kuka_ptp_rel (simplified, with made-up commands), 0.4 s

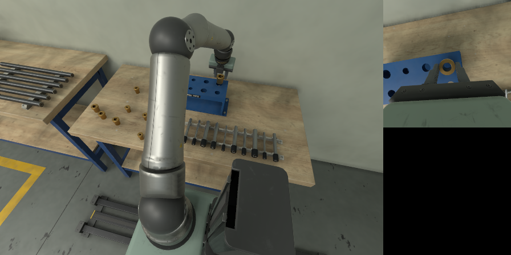R joints 78 42 -27 81 27 44 -18, -20 -671 184, -3 -32 -95, -100 8 0, 41. Torso joints 485. Base. Camera -50 78 728, 14 -58 -80, -97 -24 0

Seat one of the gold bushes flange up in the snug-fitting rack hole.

PTP_REL {A1 0.02, A2 0.40, A3 0.15, A4 -0.03, A5 0.14, A6 -0.36, A7 -0.01}
GRIP(30.6)
